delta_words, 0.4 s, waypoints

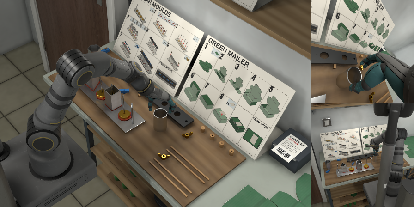R 32 1237 1194, 0 100 0, 100 0 -7, 60, tips 13 3 105, 20 75 105, 5 75 105. Base. Camera 1349, 1 71 70, 100 -1 0

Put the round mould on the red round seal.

R down 4 away 1 tipaway 0 open 3t500498500i500502500m500502500 B500500500
